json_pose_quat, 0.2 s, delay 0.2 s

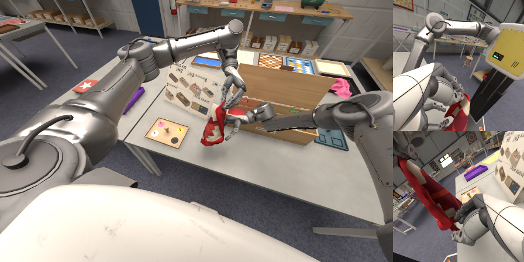R 512 23 187, -88 24 -42, 30 95 -10, 27, tips 15 29 134, 24 72 136, 6 73 136, -11 73 131. L 517 54 382, -73 23 -64, 31 95 0, 0, tips 18 -46 135, 24 -57 136, 7 -52 136, -11 -51 131. Base. Head 20 54. Camera 127 25 741, 54 20 -82, 34 -94 0
{"right": {"position": [0.512, 0.023, 0.187], "rotation": [0.537, -0.157, -0.828, -0.040], "gripper": 0.027, "thumb": [0.015, 0.029, 0.134], "index": [0.024, 0.072, 0.136], "middle": [0.006, 0.073, 0.136], "ring": [-0.011, 0.073, 0.131]}, "left": {"position": [0.517, 0.054, 0.382], "rotation": [0.417, -0.141, -0.896, -0.065], "gripper": 0.000, "thumb": [0.018, -0.046, 0.135], "index": [0.024, -0.057, 0.136], "middle": [0.007, -0.052, 0.136], "ring": [-0.011, -0.051, 0.131]}, "base": [0.000, 0.000, 0.000], "head": [0.351, 0.951]}

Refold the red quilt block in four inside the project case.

{"right": {"position": [0.496, 0.025, 0.180], "rotation": [0.537, -0.159, -0.827, -0.042], "index": [0.025, 0.073, 0.135], "middle": [0.007, 0.073, 0.135]}, "left": {"position": [0.517, 0.053, 0.382], "rotation": [0.417, -0.142, -0.895, -0.066], "thumb": [0.020, -0.069, 0.124], "index": [0.021, -0.041, 0.130], "middle": [0.006, -0.045, 0.132]}}
